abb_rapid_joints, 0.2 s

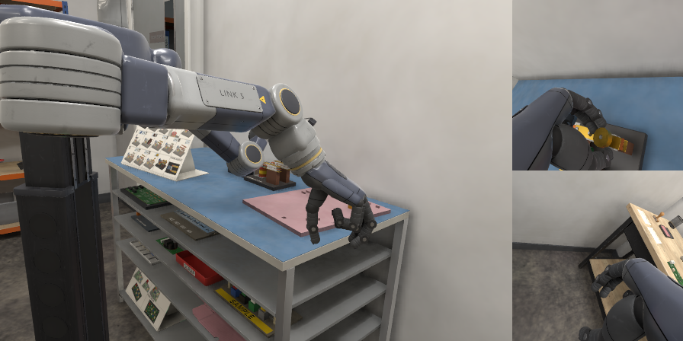R joints 65 97 -94 113 64 -60 58, 493 -240 175, 1 0 -100, 100 0 1, 49, tips 15 14 125, 24 79 126, 6 78 125, -10 40 66, -21 40 60. L joints 18 54 41 71 -50 -78 24, 460 623 113, 0 2 -100, -8 -100 -2, 27, tips 15 -26 124, 23 -67 125, 6 -67 126, -10 -40 66, -22 -39 60. Torso joints 619. Base. Camera 366 -797 428, -2 97 -25, 100 3 4
T_ROB_R: MoveAbsJ [64.8,97.4,-94.3,112.9,63.9,-60.0,57.8], vmax, fine, tool0;
T_ROB_R: g_MoveTo 49.1;
T_ROB_R: Set_thumb [15.0,14.4,124.5];
T_ROB_R: Set_index [23.9,78.7,125.6];
T_ROB_R: Set_middle [5.9,78.4,125.4];
T_ROB_R: Set_ring [-10.2,39.8,66.5];
T_ROB_R: Set_little [-21.2,39.6,59.7];
T_ROB_L: MoveAbsJ [17.7,53.7,40.8,70.9,-50.4,-77.7,24.3], vmax, fine, tool0;
T_ROB_L: g_MoveTo 26.6;
T_ROB_L: Set_thumb [15.4,-25.5,124.1];
T_ROB_L: Set_index [23.5,-67.2,125.4];
T_ROB_L: Set_middle [6.1,-67.0,125.8];
T_ROB_L: Set_ring [-10.0,-40.2,65.9];
T_ROB_L: Set_little [-21.5,-38.8,59.8];
Set_torso [619.1];
Set_base [0.0,0.0,0.0];

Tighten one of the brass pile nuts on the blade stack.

T_ROB_R: g_MoveTo 49.2;
T_ROB_R: Set_thumb [15.1,14.2,124.5];
T_ROB_R: Set_middle [5.8,77.5,125.4];
T_ROB_R: Set_ring [-10.3,39.9,66.4];
T_ROB_R: Set_little [-21.7,39.6,59.1];
T_ROB_L: MoveAbsJ [18.3,52.6,41.2,73.1,-45.8,-76.8,16.8], vmax, fine, tool0;
T_ROB_L: g_MoveTo 21.0;
T_ROB_L: Set_thumb [15.4,-28.0,124.2];
T_ROB_L: Set_index [23.5,-63.2,125.3];
T_ROB_L: Set_middle [6.1,-66.0,124.8];
T_ROB_L: Set_ring [-10.4,-40.3,65.5];
T_ROB_L: Set_little [-21.3,-38.7,59.9];
Set_base [0.0,0.1,0.0];
